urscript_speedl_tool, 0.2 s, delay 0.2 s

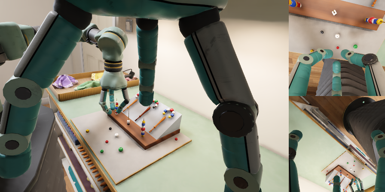R -3 88 116, 0 100 0, -79 0 62, 142, tips 0 -82 147, 71 41 147, -71 41 147. L -93 307 554, 0 100 -1, 98 0 -18, 20, tips 0 18 147, 16 -9 147, -16 -9 146. Base. Camera 448, 3 41 91, 100 -7 0

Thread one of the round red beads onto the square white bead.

speedl(in_tool([0.000, 0.000, 0.000, 0.00, 0.00, 0.00]), a=5) # right
rq_move(0) # right
set_thumb([0.000, 0.000, 0.000]) # right
set_index([0.000, 0.000, 0.000]) # right
set_middle([0.000, 0.000, 0.000]) # right
speedl(in_tool([-0.011, -0.004, 0.155, 0.01, 0.01, 0.07]), a=5) # left
rq_move(219) # left
set_thumb([0.000, 0.000, 0.000]) # left
set_index([0.000, 0.000, 0.000]) # left
set_middle([0.000, 0.000, 0.000]) # left
set_base([0.000, 0.000, 0.00])
